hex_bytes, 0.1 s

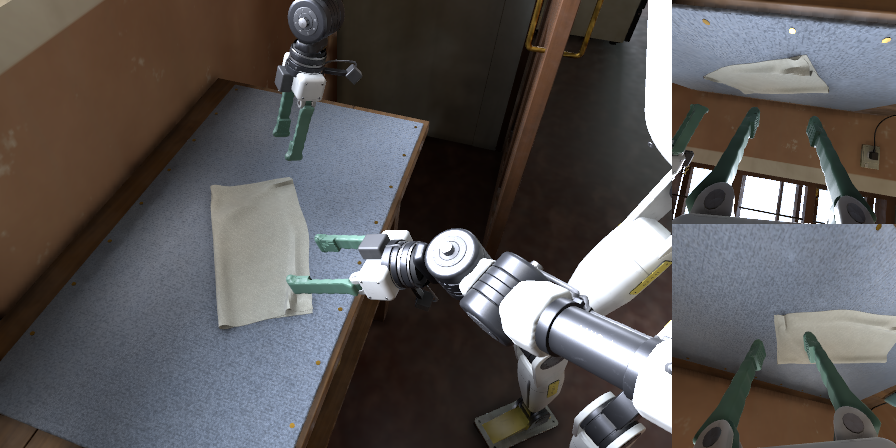R -94 670 834, -25 96 -10, 37 0 -93, 62. L -38 669 532, -79 47 39, -44 0 -90, 76. Camera 780, 0 74 68, 100 0 0

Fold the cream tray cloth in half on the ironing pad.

84F82F7237FF8187FE2E778D7A37377EC8037FD117
